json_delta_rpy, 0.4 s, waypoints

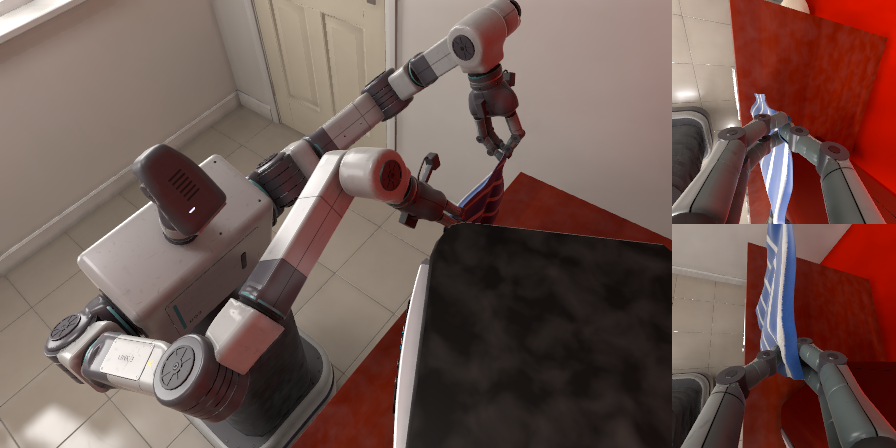R 511 324 1156, 32 53 -79, 93 0 38, 0, tips 0 -6 146, 12 4 148, -12 4 147. L 506 524 1174, 41 1 -91, 91 -1 41, 0, tips 0 3 146, 12 -4 146, -12 -4 147. Camera 763 -191 1868, -46 42 -78, 75 65 -9

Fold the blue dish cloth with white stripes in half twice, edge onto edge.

{"right": {"position": {"x": 0.1, "y": -0.3, "z": 0.1}, "thumb": {"thumb_x": 0.0, "thumb_y": 28.8, "thumb_z": -18.5}, "index": {"index_x": 0.0, "index_y": -23.2, "index_z": -13.1}, "middle": {"middle_x": 0.0, "middle_y": -21.8, "middle_z": -12.2}}, "left": {"position": {"x": 0.0, "y": 0.1, "z": 0.1}, "rotation": {"roll": 0.0, "pitch": 0.0, "yaw": 0.1}, "thumb": {"thumb_x": 0.0, "thumb_y": -26.6, "thumb_z": -16.9}, "index": {"index_x": 0.0, "index_y": 21.2, "index_z": -11.5}, "middle": {"middle_x": 0.0, "middle_y": 22.5, "middle_z": -13.0}}}
